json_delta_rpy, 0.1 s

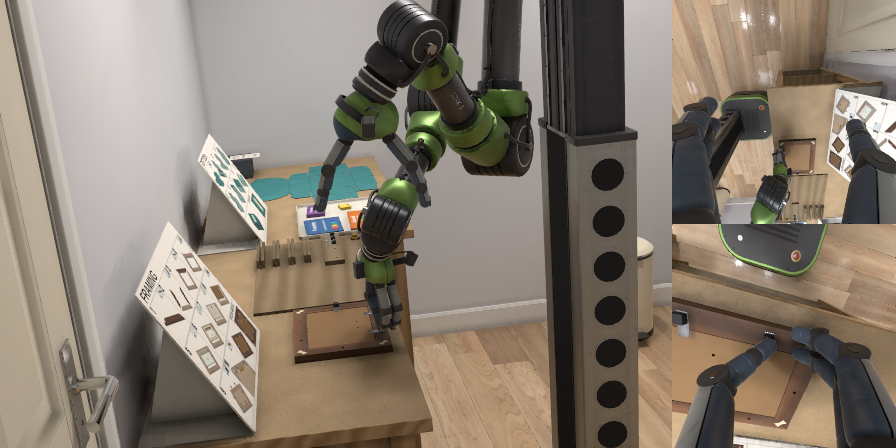R 331 121 844, -3 0 -100, -35 94 1, 15, tips 0 -16 146, 12 16 147, -12 16 147. L 358 497 1192, 2 2 -100, 99 -14 2, 126, tips 0 75 145, 12 -74 147, -12 -74 147. Base. Camera 447 1669 1502, -3 -96 -28, -99 6 -11

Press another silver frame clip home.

{"right": {"position": {"x": 1.1, "y": -11.0, "z": 3.9}, "rotation": {"roll": 0.2, "pitch": -0.5, "yaw": 0.1}, "grip": 0.13}, "left": {"position": {"x": 0.4, "y": 0.3, "z": -0.2}}}
